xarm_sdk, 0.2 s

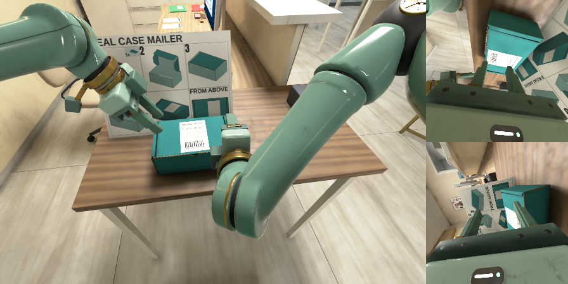R 488 -93 151, 93 -13 -34, -34 -2 -94, 70. L 534 73 171, 4 -48 -88, 100 1 4, 40. Base. Head -8 48. Camera 192 -11 461, 66 -9 -74, -14 -99 0
right.set_servo_cartesian([488.0, -93.2, 151.2, -109.7, -3.3, -96.7])
right.set_gripper_position(540)
left.set_servo_cartesian([533.8, 73.3, 171.4, 177.4, 28.4, 89.4])
left.set_gripper_position(307)
base.move(0.0, 0.0, 0.0)
head.move(-7.9, 48.0)

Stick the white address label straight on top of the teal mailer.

right.set_servo_cartesian([487.6, -93.0, 151.6, -109.6, -3.3, -96.7])
left.set_servo_cartesian([531.6, 81.9, 176.8, 177.8, 28.3, 89.4])
base.move(-0.1, 0.0, 0.0)
head.move(-7.7, 48.0)
